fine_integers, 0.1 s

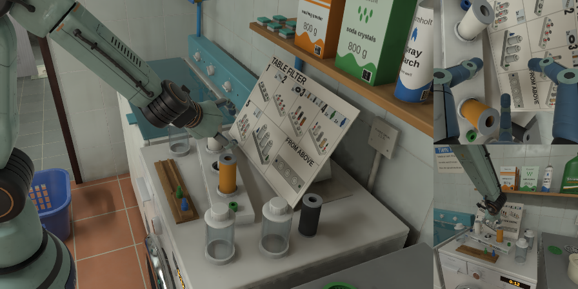R 474 70 182, 68 43 -59, 70 -61 37, 74, tips 0 -45 147, 39 23 146, -39 22 147. Base. Camera 169 -694 659, 29 79 -54, 94 -35 0
47350,7016,18193,-24019,-13777,-13997,7397,0,-4537,14656,3854,2262,14631,-3896,2230,14680,0,0,0

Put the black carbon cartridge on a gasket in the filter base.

48715,2008,19462,-24963,-13395,-12794,7389,0,-4558,14613,3867,2280,14631,-3928,2243,14684,-14,22,0
